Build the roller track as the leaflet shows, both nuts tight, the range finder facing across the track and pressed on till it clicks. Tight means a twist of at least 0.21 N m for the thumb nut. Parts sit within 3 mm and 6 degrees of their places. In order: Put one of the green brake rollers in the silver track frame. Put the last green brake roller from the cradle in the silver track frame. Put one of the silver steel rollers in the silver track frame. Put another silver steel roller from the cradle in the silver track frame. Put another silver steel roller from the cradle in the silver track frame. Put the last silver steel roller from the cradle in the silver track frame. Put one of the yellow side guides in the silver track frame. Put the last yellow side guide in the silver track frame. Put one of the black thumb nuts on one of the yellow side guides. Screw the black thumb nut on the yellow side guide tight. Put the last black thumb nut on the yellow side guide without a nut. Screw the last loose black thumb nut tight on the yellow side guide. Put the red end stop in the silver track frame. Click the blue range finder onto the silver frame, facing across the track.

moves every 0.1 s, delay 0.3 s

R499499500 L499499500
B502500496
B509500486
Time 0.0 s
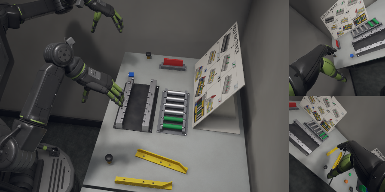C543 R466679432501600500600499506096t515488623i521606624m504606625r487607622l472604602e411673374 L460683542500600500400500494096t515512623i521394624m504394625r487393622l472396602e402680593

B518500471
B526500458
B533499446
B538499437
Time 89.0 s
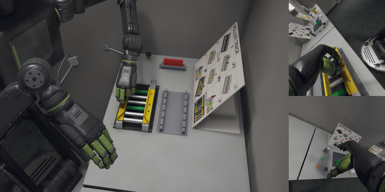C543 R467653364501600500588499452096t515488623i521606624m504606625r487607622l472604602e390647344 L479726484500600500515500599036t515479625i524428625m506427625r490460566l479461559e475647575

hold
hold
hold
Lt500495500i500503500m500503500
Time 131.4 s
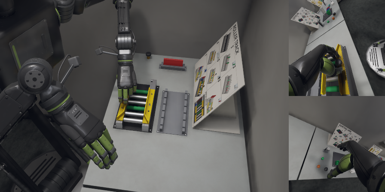C543 R468653364501600500588499452096t515488623i521606624m504606625r487607622l472604602e390647344 L478727484499600500487500599036t515478624i524428625m506427625r490460566l479461560e471649578

Lt500497500i500503500m500503500
Lt500496500i500504500m500504500
Lt500496500i500504500m500504500
Lt500496500i500504500m500504500
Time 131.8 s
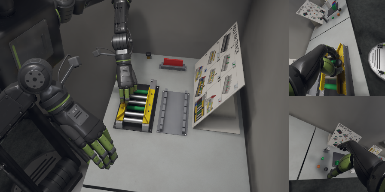C543 R468653364501600500588499452096t515488623i521606624m504606625r487607622l472604602e390647344 L479727484499600500480500598036t515478624i524428625m506427625r490460566l479461560e471650579

Lt500497500i500504500m500504500
Lt500497500i500504500m500504500
Lt500496500i500504500m500504500
Lt500498500i500501500m500501500
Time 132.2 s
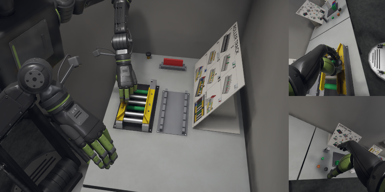C543 R467653364501600500588499452096t515488623i521606624m504606625r487607622l472604602e390647344 L478727484499600500480500598025t515473624i524433625m506433625r490460566l479461560e471650579

Lt501487497i499505499m500505498r500500498l500499498
Lt502478493i498510497m500509496r500500497l501500497
Lt502474490i498512496m500512495l501500497
L499499500500510499500t502474490i498514495m500513495r500500497l501499497
L499499500500522499500r500500497l501500498
L500499500500528500500l500500498
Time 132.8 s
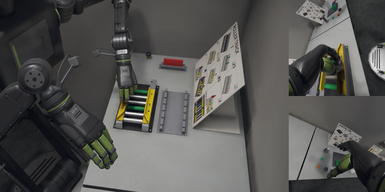C543 R467653364501600500588499452096t515488623i521606624m504606625r487607622l472604602e390647344 L478727484499600500480500598020t515470624i523435625m506435625r490460564l479461558e471650579

L500499500500531500500r500500497l500500498
L500499500499532500500
L500499500499536500500r500499497l500499498
L500499500500543500500
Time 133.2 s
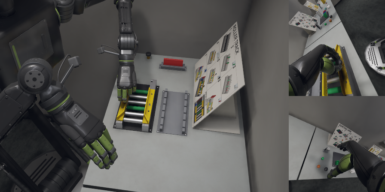C543 R467653364501600500588499452096t515488623i521606624m504606625r487607622l472604602e390647344 L479727484500600500506500600019t515470624i523436625m506435625r490460561l479461555e472649577

L500499500500548500500
L500499500499550500500r499499499l500499499
L500498499499550500500
L500498499500550499500
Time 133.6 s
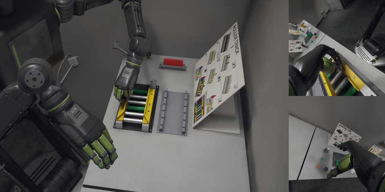C543 R467653364501600500588499452096t515488623i521606624m504606625r487607622l472604602e390647344 L479727484500600500557500582019t515469624i523436625m506435625r491459558l479460552e480651570

L500499500500550499500r500499499l500499499
L500499500500550499500
L500498500500550499500e516499459
L500498501500550499500t497476491i499516495r500499499
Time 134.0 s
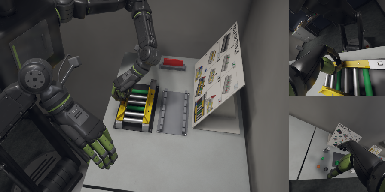C543 R468653364501600500588499452096t515488623i521606624m504606625r487607622l472604602e390647344 L479727484499600499598501521019t517469624i523435625m506435625r490458557l478459552e490655555

L500499501500550499500
L501499501500550499500t493476491
L500498500500546500500e506495471
L500498500500539499500t489477490i497514495e506485474
